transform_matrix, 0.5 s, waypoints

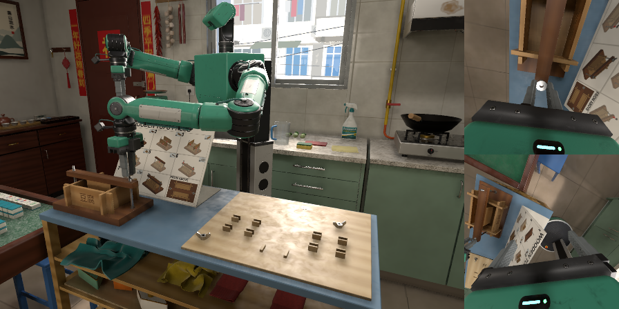R 537 -59 371, 0 -1 -100, -34 -94 1, 110. L 616 314 157, 0 1 -100, -83 -56 -1, 21. Base. Camera 825 1280 476, -51 -82 -27, -85 53 0
right matrix: 0.939 -0.345 0.002 0.537 -0.345 -0.939 -0.006 -0.059 0.004 0.005 -1.000 0.371; gripper: 0.110
left matrix: 0.556 -0.831 0.003 0.616 -0.831 -0.556 0.006 0.314 -0.003 -0.006 -1.000 0.157; gripper: 0.021
base: 0.000 0.000 0.000

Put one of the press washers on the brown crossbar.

right matrix: 0.939 -0.345 0.002 0.537 -0.345 -0.939 -0.007 -0.059 0.004 0.005 -1.000 0.371
left matrix: 0.557 -0.831 0.004 0.616 -0.831 -0.557 0.007 0.314 -0.003 -0.007 -1.000 0.140; gripper: 0.000
